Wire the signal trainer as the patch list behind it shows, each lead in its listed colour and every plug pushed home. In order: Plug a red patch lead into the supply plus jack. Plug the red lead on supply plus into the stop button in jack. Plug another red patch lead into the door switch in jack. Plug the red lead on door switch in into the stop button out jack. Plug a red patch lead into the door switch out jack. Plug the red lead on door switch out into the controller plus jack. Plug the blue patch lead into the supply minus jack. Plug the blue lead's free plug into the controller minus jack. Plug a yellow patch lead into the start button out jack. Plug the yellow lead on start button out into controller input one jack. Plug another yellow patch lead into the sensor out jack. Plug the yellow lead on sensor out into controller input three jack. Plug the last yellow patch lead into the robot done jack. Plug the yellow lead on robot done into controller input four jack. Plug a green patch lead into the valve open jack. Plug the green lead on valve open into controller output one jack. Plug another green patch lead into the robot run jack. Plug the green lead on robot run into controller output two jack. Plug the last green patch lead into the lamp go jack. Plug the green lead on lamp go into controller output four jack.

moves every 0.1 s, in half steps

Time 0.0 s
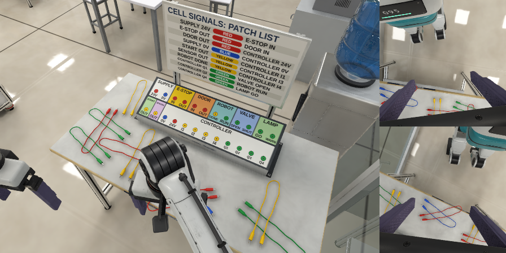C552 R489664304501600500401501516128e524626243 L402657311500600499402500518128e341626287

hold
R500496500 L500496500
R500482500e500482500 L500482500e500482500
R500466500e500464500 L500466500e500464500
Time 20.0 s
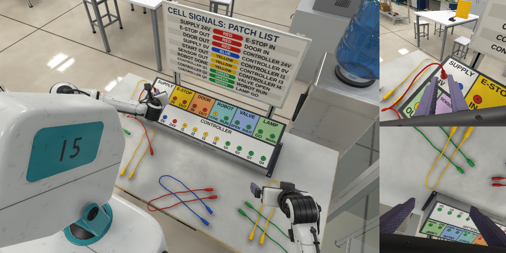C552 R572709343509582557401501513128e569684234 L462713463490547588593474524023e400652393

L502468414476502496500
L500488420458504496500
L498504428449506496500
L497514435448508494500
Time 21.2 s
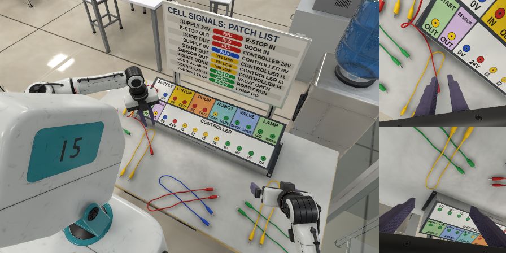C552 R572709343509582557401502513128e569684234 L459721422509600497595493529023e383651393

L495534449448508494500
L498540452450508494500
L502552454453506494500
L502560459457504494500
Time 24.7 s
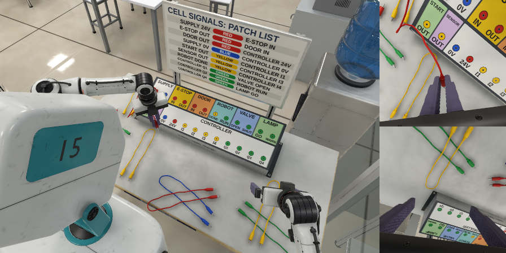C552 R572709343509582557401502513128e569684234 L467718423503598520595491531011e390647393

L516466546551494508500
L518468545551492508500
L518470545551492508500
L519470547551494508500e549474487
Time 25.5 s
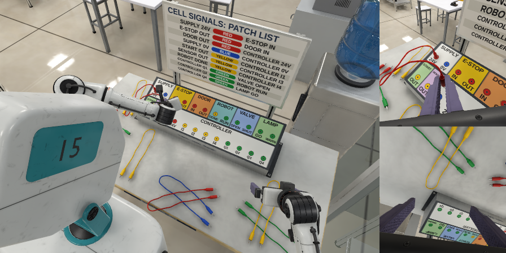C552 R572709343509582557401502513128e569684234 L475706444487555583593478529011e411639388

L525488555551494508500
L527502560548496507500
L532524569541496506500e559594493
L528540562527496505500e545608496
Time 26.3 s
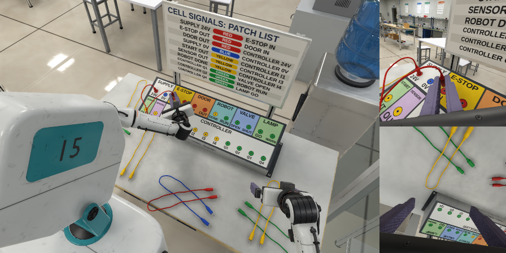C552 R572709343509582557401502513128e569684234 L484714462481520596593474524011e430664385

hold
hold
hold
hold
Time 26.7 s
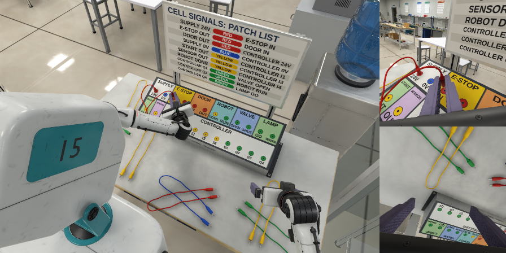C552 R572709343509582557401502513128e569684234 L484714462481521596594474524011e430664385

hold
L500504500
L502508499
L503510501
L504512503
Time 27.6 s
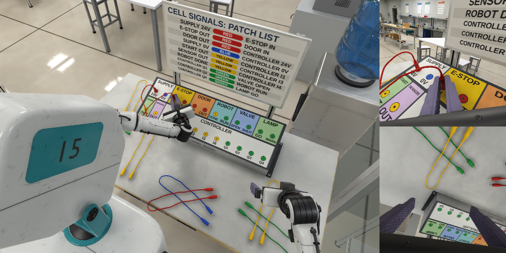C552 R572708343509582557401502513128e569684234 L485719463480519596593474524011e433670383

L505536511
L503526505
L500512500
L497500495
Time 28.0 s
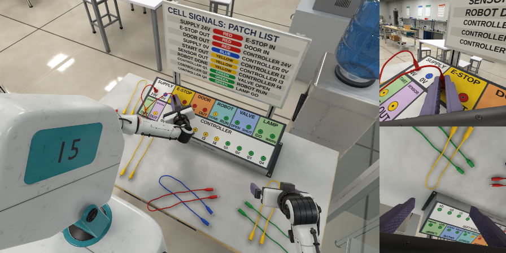C552 R572709343509582557401502513128e569684234 L485720463480518596593474524011e432672383

L496496493
hold
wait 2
L497496495500498500514
L497496495500498500512
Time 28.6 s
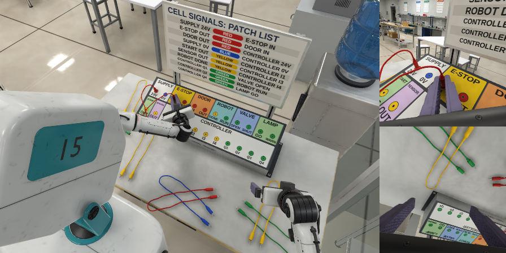C552 R573709343509582557401502513128e569684234 L485720463482521596594474524011e430670384

hold
hold
hold
hold
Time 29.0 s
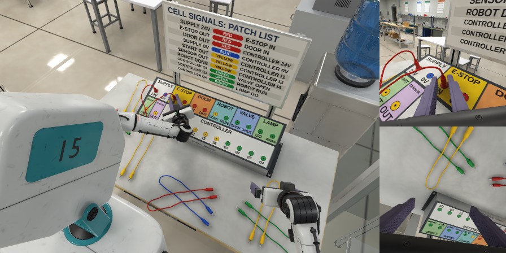C552 R572709343509582557401502513128e569684234 L484719463481521596593474524023e430670384

L504496485
L510486457
L516478428
L517474404497500499500
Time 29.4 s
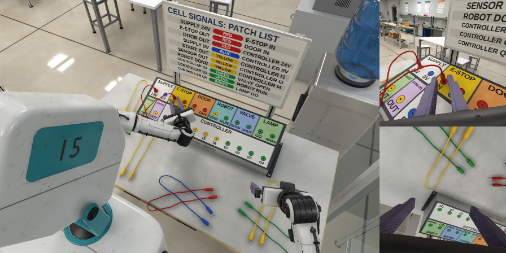C552 R572709343509582557401502513128e569684234 L486717454481521596593474524023e431668384

L518480393490502489500
L522492391480504474500
Re500500500 L524502399472506465500e480478510
L525504414467504460500
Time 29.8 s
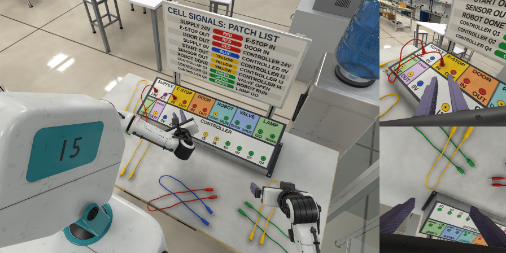C552 R572709343509582557401501513128e569684234 L491714430490536593589462525023e428662386

L525506423464502458500
L525508425462500459500
L527510424462498459500
L531510427462494459500
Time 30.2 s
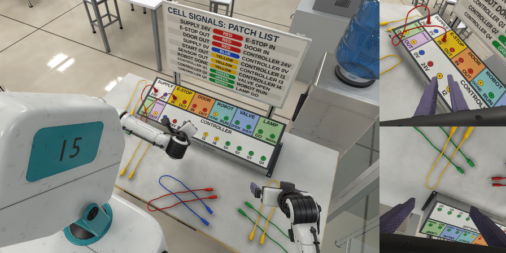C552 R572709343509582557401501513128e569684234 L497715413506561579574444537023e422664389

L532508429462492459500
L529510428463492460500
L525512429463490460500e479530506
L524510430461488461500e482528504
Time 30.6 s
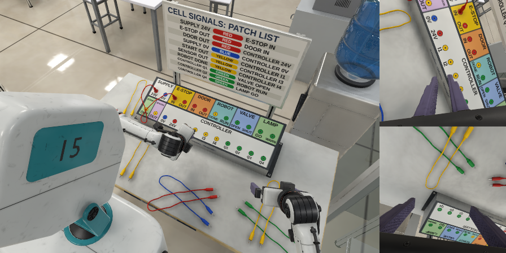C552 R572709343509582557401502513128e569684234 L503717398524577560552438559023e418670390

L525512429462486463500e483538502
L527516429460484464500
L526516431460482464500
L526518436461482466500
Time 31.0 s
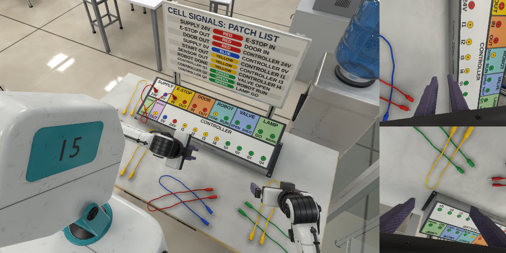C552 R572709343509582557401502513128e569684234 L508720383540583539526448582023e414680390

L526518436461482466500
L526518436460480469500
L527520433460480469500
L530524429460480469500
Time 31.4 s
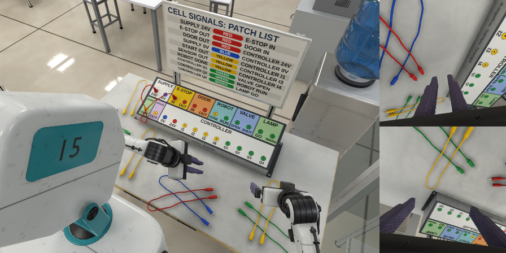C552 R572709343509582557401502513128e569684234 L514724369556580522502472596023e411693387

L532534429462480472500
L535546427466482477500
L532554439478488482500
L527554464489494492500
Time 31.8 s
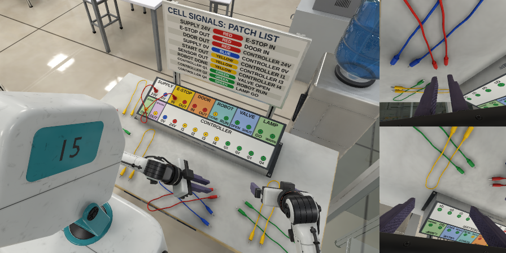C552 R572709343509582557401502513128e569684234 L520734354568573511486498599023e411708378

L517542485
L507520496
hold
hold
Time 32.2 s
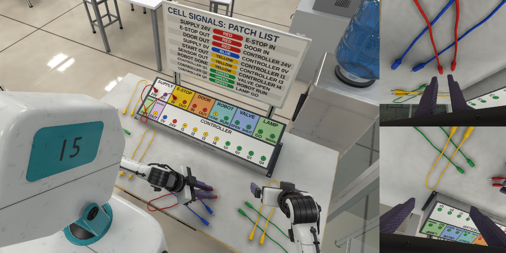C552 R572709343509582557401502513128e569683234 L523739352568572511485499599023e412711375

L508518498e506500499
L517536498499498503500
L514538497
L504532496
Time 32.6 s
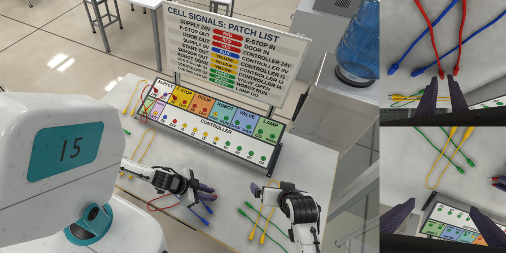C552 R573709343509582557401502513128e569684234 L525745352567573511485499599023e413713374

L501518497
L500506500
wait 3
L500500500500500500477
hold
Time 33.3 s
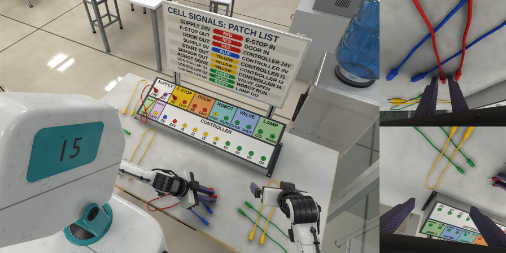C552 R572709343509582557401502513128e569684234 L525747351567573511485499599023e413714373

hold
hold
hold
hold
L500496500
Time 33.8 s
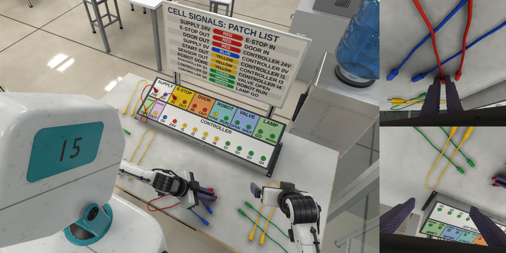C552 R572709343509582557401502513128e569684234 L525747351567573511485499599012e413714373

L499470507
L497442517501500502500
L489424541510506511500
L483420560520514517500
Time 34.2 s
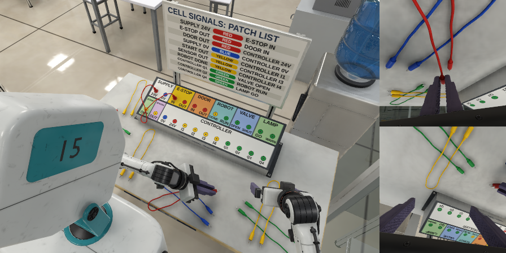C552 R572709343509582557401502513128e569684234 L524736356565575512486496599012e415708378

L483432569526520525500
L486448567533524531500
L487458564537526533500
L486464563537524533500
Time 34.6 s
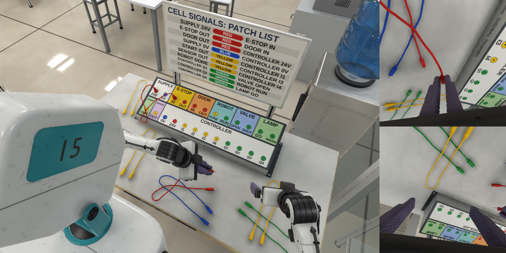C552 R572709343509582557401502513128e569684234 L521724370551584521508472596012e420689385

L484470563537524533500
L484472566537526533500
L484472563537526533500
L484474562536524531500
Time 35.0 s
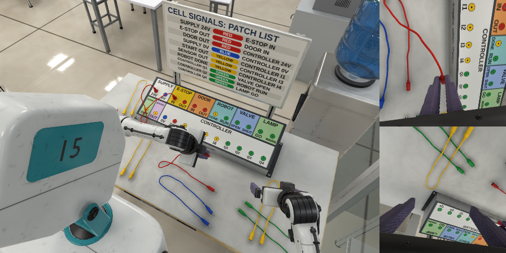C552 R572709343509582557401502513128e569684234 L518717384534587536535453581012e425675386

L483474564536526531500
L483472569537526533500e511444499
L484472568537526533500
L486472567536526531500
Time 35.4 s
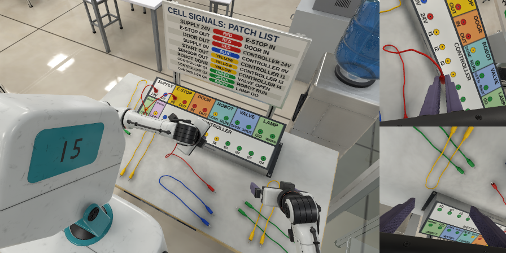C552 R572709343509582557401502513128e569684234 L515711398522582554562446557012e428664386

L484476568537526531500
L483480569537526531500
L484484571536524531500
L484488571537524533500
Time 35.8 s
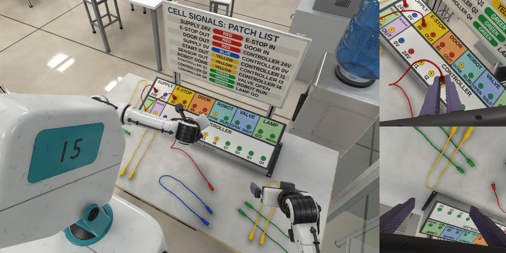C552 R572709343509582557401502513128e569684234 L511707413516569571583452528012e427658386

L484490571537526533500
L483492569536526531500
L484492571536526531500
L484498575535526530500
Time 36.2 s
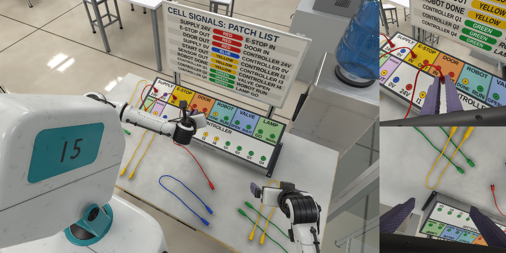C552 R572709343509582557401502513128e569684234 L508706428516551585596472499012e424655387

L487516587528520526500e482502509
L493532590520516519500e490514507
L501540571512510510500e497524504
L505544542
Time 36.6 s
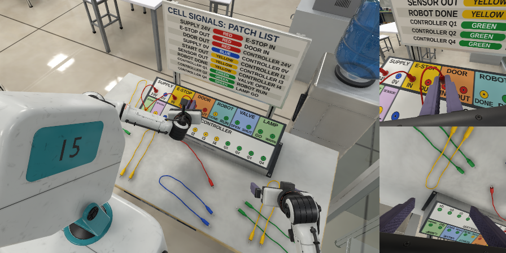C552 R572709343509582557401502513128e569684234 L506712446520539590598488484012e422658389

L506526517
L504508503
hold
hold
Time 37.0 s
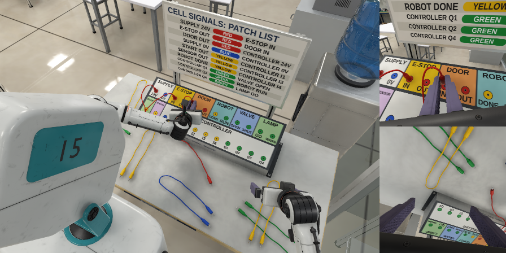C552 R572709343509582557401502513128e569684234 L507715449520539590598488483012e423661388

hold
L500500500
hold
hold
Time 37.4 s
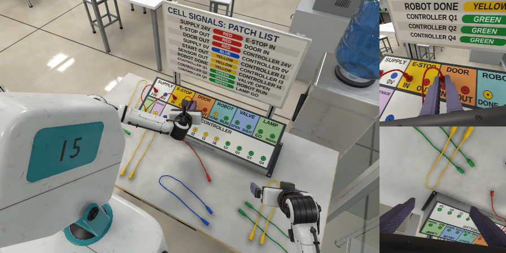C552 R572709343509582557401502513128e569684234 L507715448520539590598488483012e423661388

hold
hold
hold
hold
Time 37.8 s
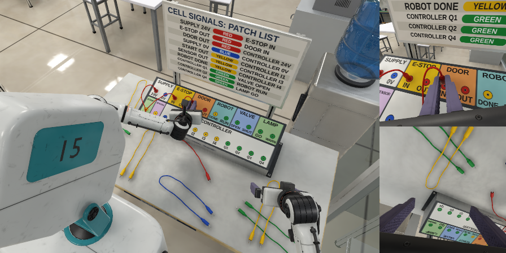C552 R572709343509582557401502513128e569684234 L507715448520539590598488483012e423661388

hold
hold
hold
L503504501
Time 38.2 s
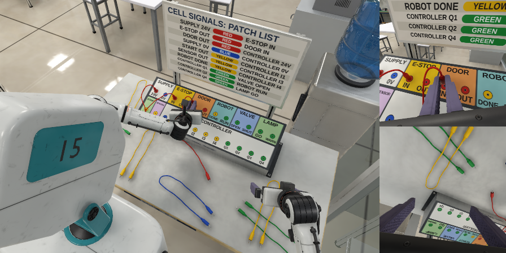C552 R572709343509582557401502513128e569684234 L507715448520539590598488483012e423661388

L505510502
L505514502
L504514503
L503516505
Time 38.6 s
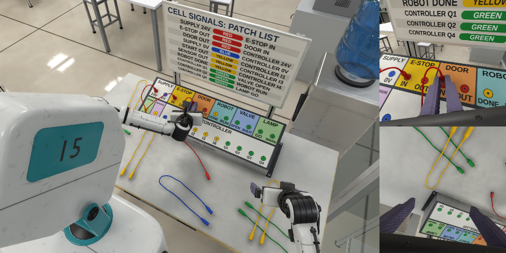C552 R572709343509582557401502513128e569684234 L508718449520539590598488483012e424663388

L503516505
L502512504
hold
hold
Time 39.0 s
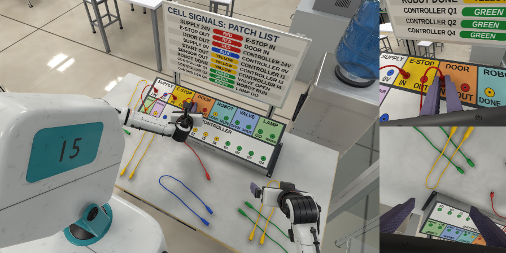C552 R572709343509582557401502513128e569684234 L508719450520538590598488484012e424664388

L502512504
L504520507
L506530513
L508538516
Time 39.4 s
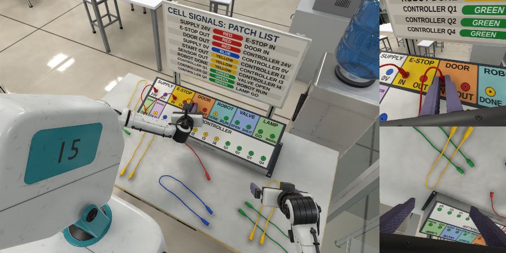C552 R572708343509582557401502513128e569684234 L508721450520538591598488484012e425666387

L508534512
L507530510
L504516504
L502502499
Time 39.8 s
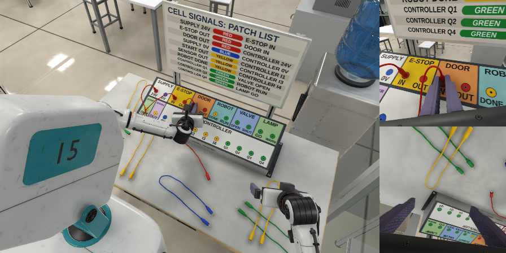C552 R572708343509582557401502513128e569684234 L508721451519537591598488484012e426666387

L502498499
hold
hold
hold
R500500500500500500460 L501498497500500500515
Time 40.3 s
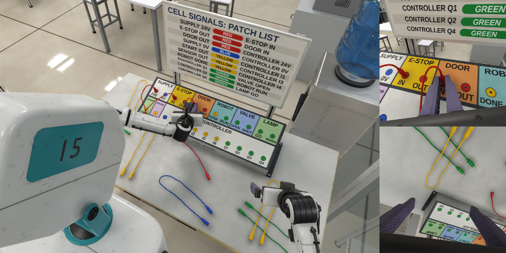C552 R572709343509582557401502513128e569684234 L508720451520539590598488484012e425665387

R500500500500500500460 L501498497500500500512
R500500500500500500460
hold
R499500498500500500460
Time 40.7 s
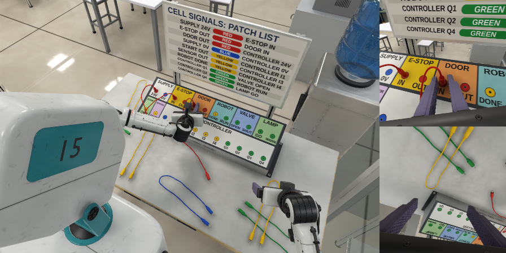C552 R572709343509582557401502513104e569684234 L509720450520539590598488484024e425665387

R500500500500500500460
R500502500500500500460
R500500500500500500460
R500500500500500500477
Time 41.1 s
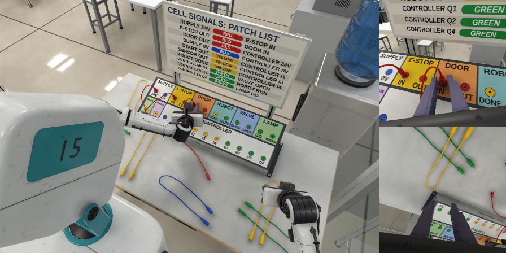C552 R572709343509582557401502513026e569684234 L509720450520539590598488484024e425665387

hold
R496502502 L501498497
R478508515500510500500 L497486475
R460516531498522501500 L491472451
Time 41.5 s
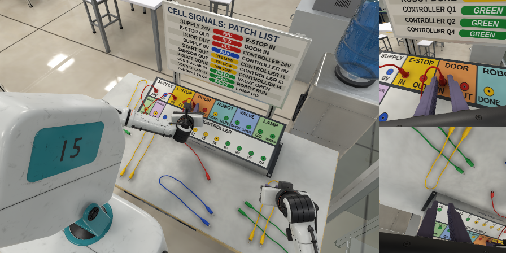C552 R570710344510582556401501516023e569683236 L508719448520539590598488484024e425664388

R455516536499538503500e508544579 L481464434e484462503
R458514532501550502500e501560602 L469462424498500501500
R460512527501554502500 L441470435494500501500
R462510523501556502500e491534614 L413480456487500502500
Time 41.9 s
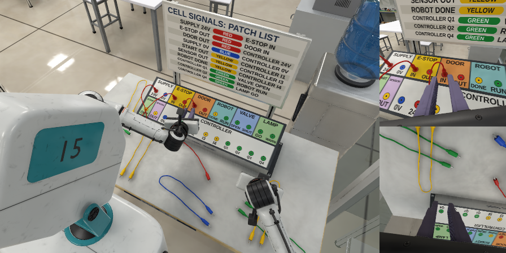C552 R562713351528582550412500548023e570694256 L501711433521540589598488483024e418656390

R465510524499556503500e494506610 L395490469478500504500
R466510521499556503500e496484605 L390494472470500506500
R466512521499554503500e500456596 L389498474466500508500
R467514523500550504500e502424586 L388502477464500509500
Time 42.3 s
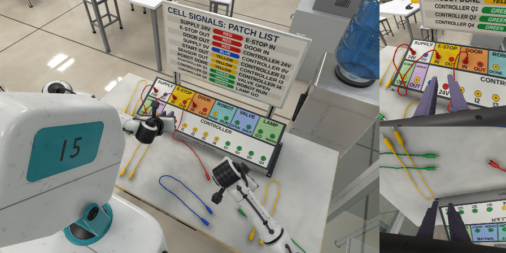C552 R555715357544583534440499580023e569691280 L478709426520558579598488484024e394649393

R469516522500552504500e501406580 L387504478464500509500
R470516521500554504500e484408586 L383502475462500510500
R471514523499556503500e473418585 L378500475462500508500
R469514522499556503500e462434581 L378498478462502508500
